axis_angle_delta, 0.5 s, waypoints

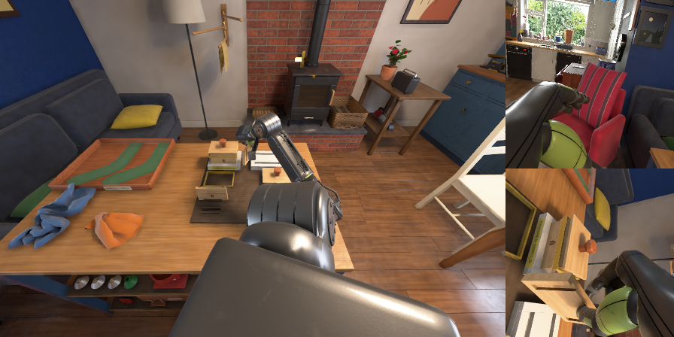R 262 -671 189, -3 -55 -84, 99 -12 4, 1, tips 15 36 124, 16 58 125, 6 45 63, -10 43 56, -22 41 51. L 488 220 338, 71 -42 -56, -67 -64 -38, 96, tips 15 12 123, 21 -106 124, 4 -106 125, -13 -107 122, -28 -104 102. Base. Head -71 43. Camera 47 -80 642, 23 -69 -68, -95 -32 0

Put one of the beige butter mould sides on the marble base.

right position: -2.2 -7.5 -2.4; rotation: -0.04 0.02 -1.00 35.1; gripper: 0.0; thumb: 0.2 1.2 -0.4; index: 0.1 -1.1 -0.4; middle: 0.0 0.0 0.0; ring: 0.0 0.0 0.0; little: 0.0 0.0 0.0
left position: 0.0 0.0 0.0; rotation: -0.97 -0.24 -0.01 0.1
base: 0.0 0.0 0.0
